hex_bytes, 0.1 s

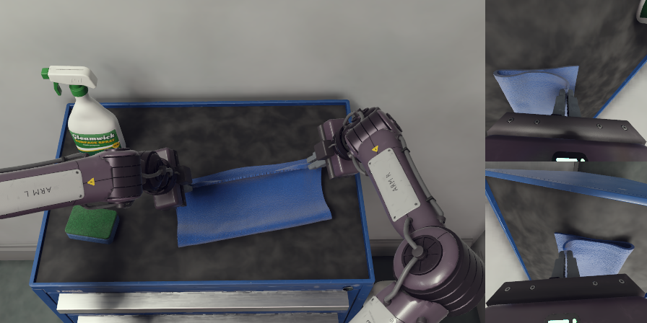R 142 989 633, -40 88 24, 19 34 -92, 4. L -129 988 577, 27 89 38, -19 -33 92, 4. Camera 1048, -1 84 54, 100 1 0

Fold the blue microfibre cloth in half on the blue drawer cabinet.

81B7EB851800800800FFF824804851800800800FFC
